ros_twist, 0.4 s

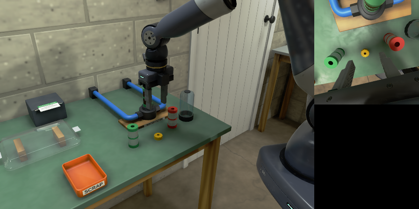R 419 -314 927, 0 0 -100, -87 -50 0, 54. Base. Camera 555 407 1305, -17 -87 -47, -98 19 -1

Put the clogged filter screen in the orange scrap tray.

twist: {linear: {x: 0.024, y: -0.193, z: 0.112}, angular: {x: 0.00, y: 0.01, z: -0.03}}
gripper: {position: 0.054}
cmd_vel: {linear: {x: 0.000, y: 0.000}, angular: {z: 0.000}}
